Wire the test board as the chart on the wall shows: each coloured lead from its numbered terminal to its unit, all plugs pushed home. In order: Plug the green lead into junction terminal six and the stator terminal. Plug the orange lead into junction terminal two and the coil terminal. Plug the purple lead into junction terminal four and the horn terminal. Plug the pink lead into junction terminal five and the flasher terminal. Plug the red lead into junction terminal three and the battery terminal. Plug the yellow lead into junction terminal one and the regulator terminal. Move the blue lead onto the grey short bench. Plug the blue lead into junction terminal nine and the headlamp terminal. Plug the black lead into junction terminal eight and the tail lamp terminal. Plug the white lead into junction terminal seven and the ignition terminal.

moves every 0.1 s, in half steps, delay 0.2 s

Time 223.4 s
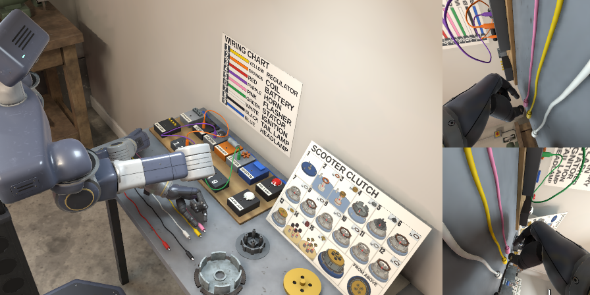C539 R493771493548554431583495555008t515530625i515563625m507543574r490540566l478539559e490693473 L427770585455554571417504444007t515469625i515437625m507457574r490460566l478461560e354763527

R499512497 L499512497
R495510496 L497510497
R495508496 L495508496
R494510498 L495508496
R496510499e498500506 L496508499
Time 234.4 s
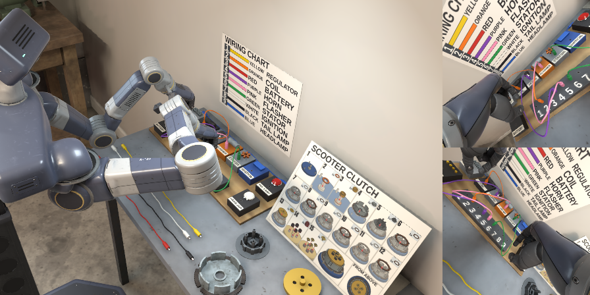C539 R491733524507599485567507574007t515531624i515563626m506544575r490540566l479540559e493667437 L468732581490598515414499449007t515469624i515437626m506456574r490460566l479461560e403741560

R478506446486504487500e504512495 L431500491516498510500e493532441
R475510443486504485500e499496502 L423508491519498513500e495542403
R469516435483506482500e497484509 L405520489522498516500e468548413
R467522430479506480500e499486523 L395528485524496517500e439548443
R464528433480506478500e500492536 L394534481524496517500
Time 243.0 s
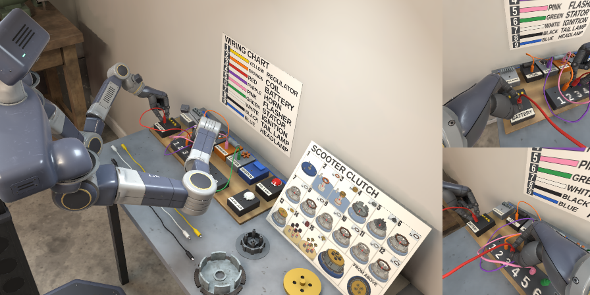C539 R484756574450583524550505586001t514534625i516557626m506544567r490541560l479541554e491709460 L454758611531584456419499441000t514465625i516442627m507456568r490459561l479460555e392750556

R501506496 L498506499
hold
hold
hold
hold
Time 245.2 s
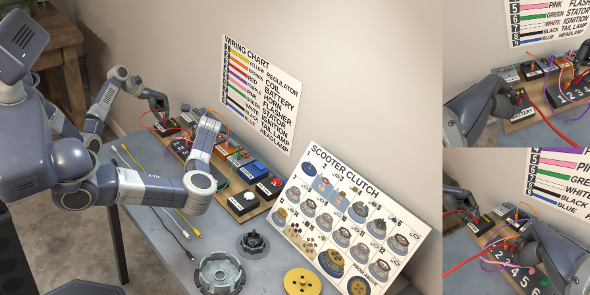C539 R484755574450583524550505586001t514534625i516557626m506544567r490541560l479541554e491708460 L453759611531584456419499441000t513464625i516442627m507456568r490459561l479460555e391751556

R499508497
R498508499
hold
Rt501507498i501493498m500500501r500500501l500499501
Rt501508498l500499500
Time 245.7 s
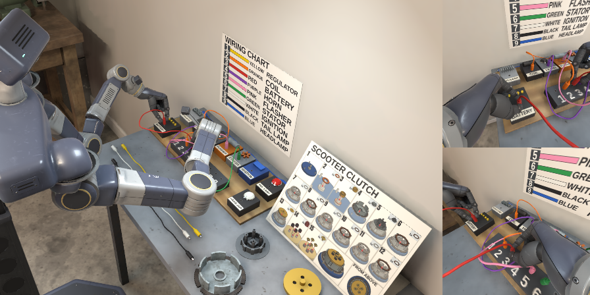C539 R484758574450583524550505586001t515534625i516556626m506544567r490541560l479541554e491709460 L453759611531584456419499441000t513464625i516442627m507456568r490459561l479460555e391751556

Rt501509497i502491497m500500499r500500499
Rt501510497m500501498r500501498l500501499
R499502497t501514496i502486495 L501502498t502490497i502510497
R501504498t502522492i503479491l501501499 L501504498t502487496i502514496m500500498r500499498l500499499
R501508498t502527489i504475488m500500498r500501498l501500498 L501510498t502485495i502515495m500500497r500499497l500499498
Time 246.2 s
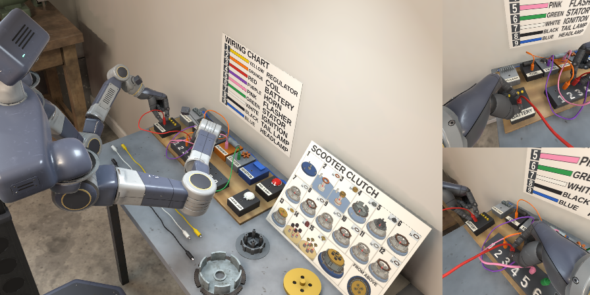C539 R484758574450584524550505586001t515534625i517556626m506544567r490541559l478540554e491709460 L453759611531584456419499441000t513464625i516442626m507456568r490459561l479460555e391751556

R499518497l500500498 L498518499t502482494i502518494
R501524498i503475488m500500497r500501498l500501498 L496524499t503480492i504520492m500499497r500499497l500499498
R501526498 L497526497t503477491i504522491l500499498
R501526498 L499524497t503475490i504525489
Lt503476490i500526487
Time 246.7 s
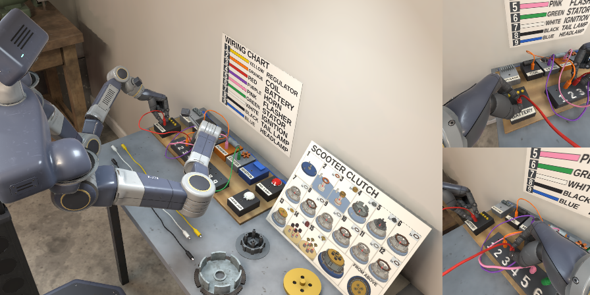C539 R484759574450583525550504586000t516535625i517555626m506545564r490543557l478541552e490710460 L453761611532584456419500441000t514464624i517443627m507456565r490458558l478459553e390751555

R499516497 L501514496
R496506499 L499508497
R494500498 L499500497t505476490i505527488
R496500499
hold
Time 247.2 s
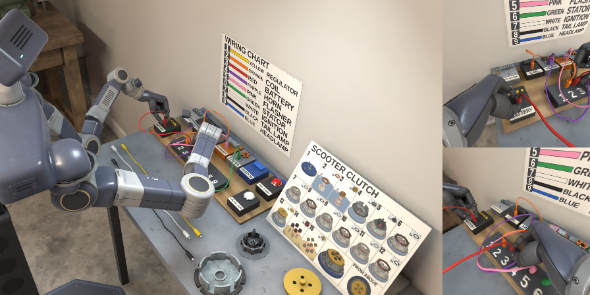C539 R484760574450583524550505586000t516535625i516555626m506545563r490543556l478542551e490711460 L454761611532584456419500441000t512462624i516443626m507455563r490457556l478458551e390751555

hold
hold
R496498499t503525490i505476489 L499500497t504484494i502518493
R498498499t502517494i503485493m500500502r500499502l501499502 L499498497t501496499i500504499
R498498499t500503498i500499498m500499504r500498506l501497504 Lt500501500i500499500
Rt500496500i499507500m500499510l501498507 Lt501502500i501498500
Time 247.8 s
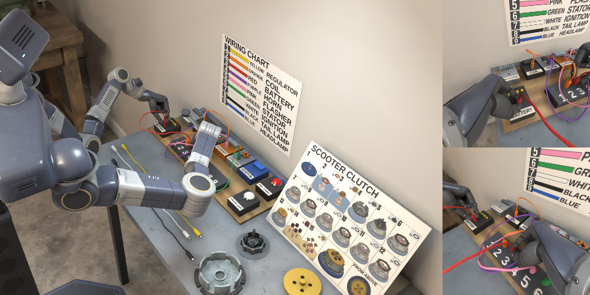C539 R484760574451584524550505586000t515535625i516555626m506545563r490543556l478542551e490711460 L454761611531584456419499441000t512462624i516442626m507455563r490457556l478458551e390751555

Rt500495500i499507500 Lt500503500i500497500
Ri499507500r500500502l500500504 L499498497t501505500i500494499m500500501r500500501l500500501
Rt500497500i500503500m500500502r500500502 Lt502506500m500502504r500501502l501502503
Ri500501500m500500501r500500502 Lt502503500i499498499m500503505r500502506l500501503
Rr500500502l500500501 Lt502501500m500500505r500501505l501502505
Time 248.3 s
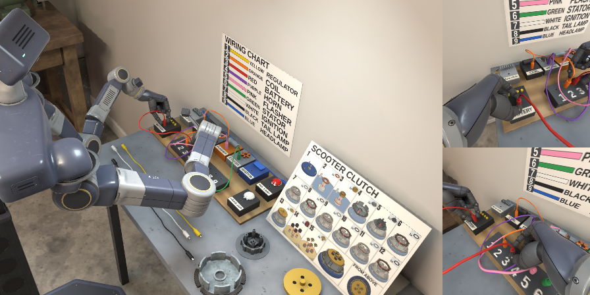C539 R484760574450584524550505586008t515531624i515563625m506544573r490541563l479540558e490710460 L454761611531584456419499441006t512467624i516437626m507455564r490457557l478458552e390751555

Rt499499500 Li499502500m500500503r500501503l500501503
Rr500499501 Lm500500503r500500502l500500502
Rr500499501 Lm500500502r500500502l500500502
Rt499500500 Lm500500502r500500502
Lm500500502r500500502
R501492496 L497492501m499500502r500500502l500500501
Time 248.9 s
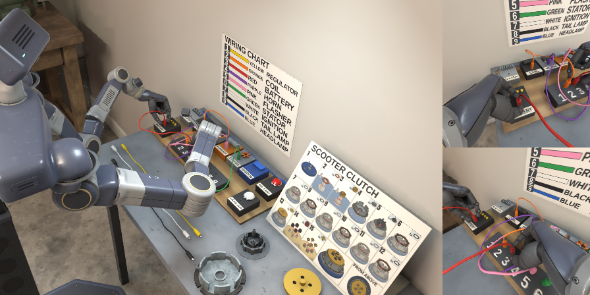C539 R484760574450584524550505586009t515530624i515563625m507544574r490540566l479539560e490710460 L454761611531584456419499441007t514469624i515437626m507457571r490459564l478460558e390751555

R506482494 L494484504m499500502l501500501
R513466492499500497500t499501500 L491468508502500501500m500500502r500501501
R517450489496502494500e511462498 L490452511505500504500l501500501
R512442483491504489500e515442499 L489444507512500508500m500499501
R505444480484504480500e513426505 L487442500523498514500
R502446475479506474500e509416510 L487442494528500518500
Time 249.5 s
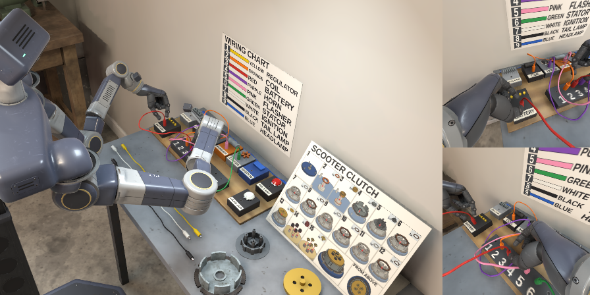C539 R487753572452585523551506586008t515530624i515563625m507544574r490540566l479539560e492706459 L452755613530585457419499441007t514469624i515437626m507457574r490460566l479461559e392749558

R501450471477508473500t501500500 L486444487529500520500
R499454460475508473500 L485450482529500520500
R497458448475506473500 L482456477529500520500
R497464435477506473500 L479462474529500520500
R499470423477506473500e494434479 L475470468529500520500
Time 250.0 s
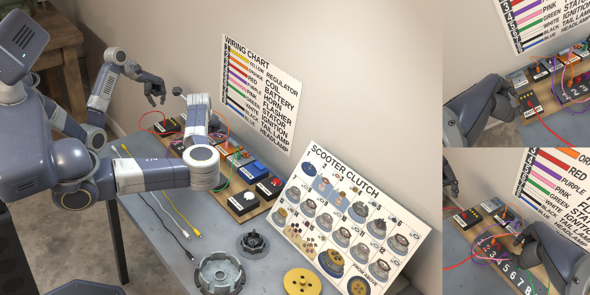C539 R489740565474596508558509581007t515531624i515563625m507544574r490540566l479539560e494684460 L448740612515597480420500440007t514469624i515437626m506456574r490460566l479461559e395746561

R501480411475506473500 L470478463527500520500
R502490401477508473500 L465486461528500518500
R497498398477508475500 L464494458527500520500
R492506398477506475500 L465502454527500520500
R492512400477506475500e500488470 L464508456527500520500
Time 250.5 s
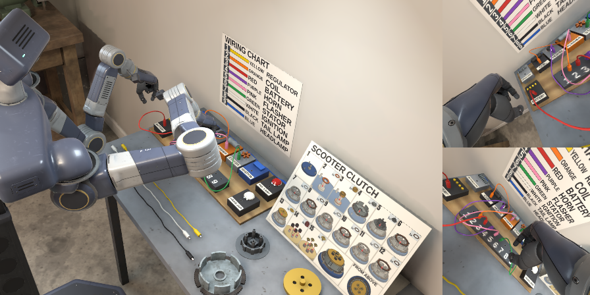C539 R490733542500599488566509575007t515531624i515563625m507544574r490540566l479539560e493668452 L440733605497600508420502440007t514469624i515437626m506456574r490460566l479461559e393748559

R492516398479506476500e504510470 L465514461525500519500
R492522398477506475500e506518477 L467522461525500519500
R495530403477508475500e503508491 L465530459527500520500
R498538413475508473500e499500515 L467540461529498520500
R497548423475506473500 L470550469530498519500
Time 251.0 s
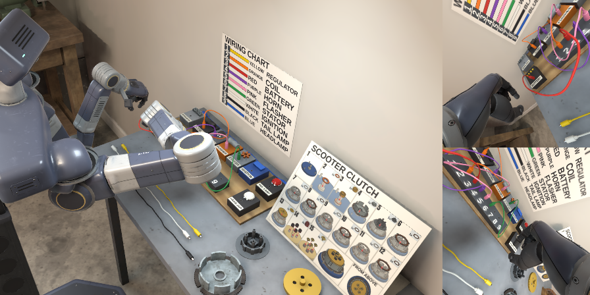C539 R490736513522592467572507569007t515531624i515563625m507544574r490540566l479539560e493665443 L430736594479592533419503441007t514469624i515437626m506456574r490460566l479461559e385755551

R494556437475506473500e502516558 L475558475530500519500
R493562447475508473500e501528578 L480562478529500520500
R491566457475508473500e499552589 L485568482529500520500
R490572467477508473500e495576589 L488570485529498520500
R491570476479506476500e490578579 L489568488526500517500
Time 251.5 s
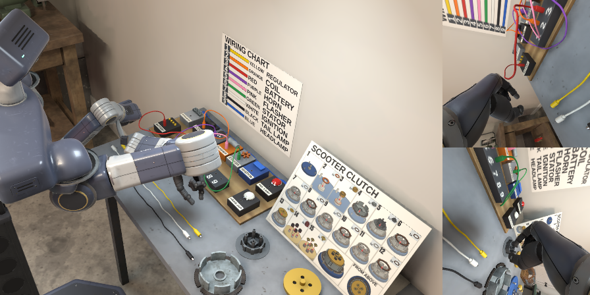C539 R490749493540574447578502562007t515531624i515563625m507544574r490540566l479539560e493668454 L422749587463574556419504441007t514469624i515437626m506456574r490460566l479461559e364762534

R496566482482504479500e484576564 L491566490521500513500
R498556489490504486500 L494556494514500509500
R496544492496502494500 L497544497
R497528497 L498528499
L498512499
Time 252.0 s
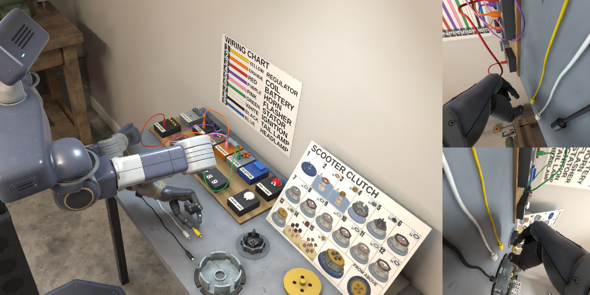C539 R489767486551555433581496558007t515531624i515563625m507544574r490540566l479539560e490688472 L420767584453555570419505442007t514469624i515437626m506456574r490460566l479461559e349761524

hold
hold
R498500499
R502506501501498503500 L499506497500502500500
R503512503501494503500 L497514497500504500500
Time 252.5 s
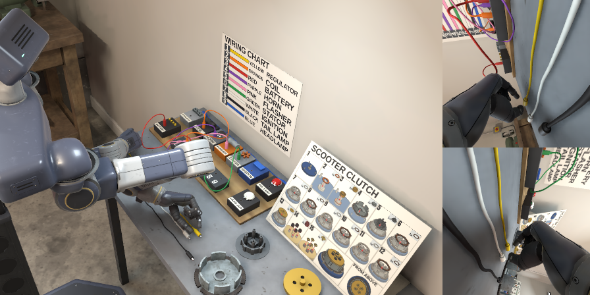C539 R489770486551554433581496558007t515531624i515563625m507544574r490540566l479539560e490691473 L420770584453554570419505442007t514469624i515437626m506456574r490460566l479461559e348761523

R503514503 L497522497
R500512500 L499526497
R504510501 L498516499
R505508504 L498506499t502500501
R503508503
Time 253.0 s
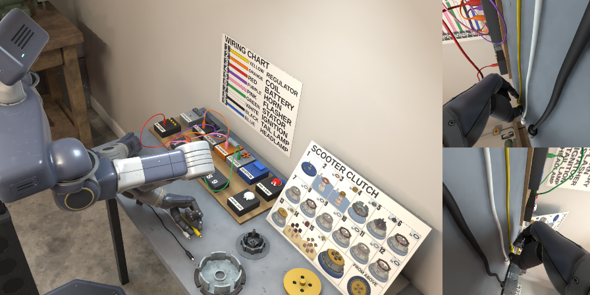C539 R490774486552555434580496560007t515531624i515563625m507544574r490540566l479539560e490692473 L420775584455554571418505443007t513469624i515437626m506456574r490460566l479461559e346760522

R500508500 Lt503501501
R500508500 Li500501499
Lt504501500
hold
Rt503500500 Lt505501500
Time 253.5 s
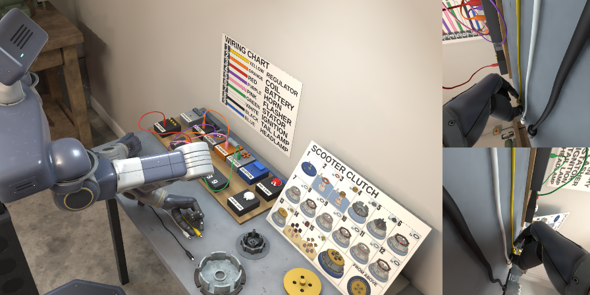C539 R491775487552555434580496560007t513531624i515563625m507544574r490540566l479539560e490693473 L420775584455554571418506443007t513468624i515437626m506456574r490460566l479461559e346760522

Rt504500500 Lt505501501
Rt503505500i501496500 Lt504496500i501504500
Lt503496500
Rt502505500 Lt502495500
Rt502505500i501495500 Lt502495500i501506500
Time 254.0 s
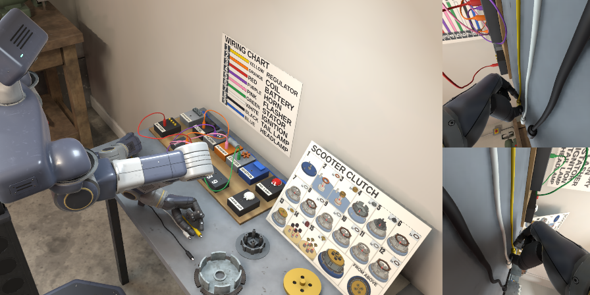C539 R491775487552554434580496560007t513531624i515562625m507544574r490540566l479539560e489693473 L420775584455554571418505443007t513468624i515437626m506456574r490460566l479461559e346760522

R497506497t502505500i501494500 Lt502495500i501506500
Rt502505500i501494500 Lt502495500i501507500
Rt502501500i501492499 Li501509499
Rt502505498i501492497 Lt502496499i501508498
Rt502510496i502487495m500500497r500500498l500500498 Lt502490496i502513495m500500497r500499498l500500498
